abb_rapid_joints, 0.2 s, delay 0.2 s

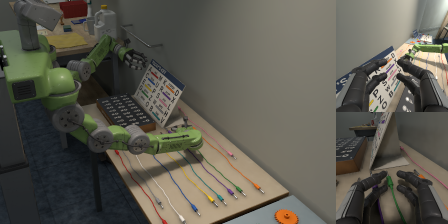R joints -4 39 14 25 95 -82 19, 692 68 27, 22 90 -37, 97 -24 0, 20, tips 18 -18 147, 18 18 147, -18 18 147, -18 -18 146. L joints 43 36 54 16 126 -134 62, 624 382 290, 49 -82 -30, -86 -52 0, 21, tips 18 18 147, 18 -18 147, -18 -18 147, -18 18 146. Torso joints 632. Base. Camera -110 -1356 1051, 40 78 -49, 89 -45 1
T_ROB_R: MoveAbsJ [-3.8,39.4,14.4,24.5,94.9,-82.3,18.5], vmax, fine, tool0;
T_ROB_R: g_MoveTo 20.5;
T_ROB_R: Set_thumb [18.4,-18.3,146.9];
T_ROB_R: Set_index [18.4,18.2,146.6];
T_ROB_R: Set_middle [-18.4,18.3,146.5];
T_ROB_R: Set_ring [-18.4,-18.1,146.5];
T_ROB_L: MoveAbsJ [42.9,35.9,54.0,16.1,125.7,-134.0,61.8], vmax, fine, tool0;
T_ROB_L: g_MoveTo 20.8;
T_ROB_L: Set_thumb [18.4,18.4,146.6];
T_ROB_L: Set_index [18.4,-18.4,146.8];
T_ROB_L: Set_middle [-18.4,-18.4,146.8];
T_ROB_L: Set_ring [-18.4,18.2,146.4];
Set_torso [631.9];
Set_base [0.0,0.0,0.0];

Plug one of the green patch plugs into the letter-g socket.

T_ROB_R: MoveAbsJ [-4.5,40.5,13.2,23.8,94.6,-81.2,17.7], vmax, fine, tool0;
T_ROB_R: Set_thumb [18.4,-18.4,146.9];
T_ROB_R: Set_index [18.4,18.4,146.6];
T_ROB_R: Set_middle [-18.4,18.7,146.7];
T_ROB_R: Set_ring [-18.4,-18.7,146.8];
T_ROB_L: MoveAbsJ [42.9,36.2,53.6,16.0,125.6,-133.9,61.6], vmax, fine, tool0;
T_ROB_L: g_MoveTo 20.6;
T_ROB_L: Set_thumb [18.4,18.4,146.1];
T_ROB_L: Set_index [18.4,-18.2,147.0];
T_ROB_L: Set_middle [-18.4,-18.1,147.0];
T_ROB_L: Set_ring [-18.4,18.1,146.9];
Set_base [-0.1,0.0,0.0];
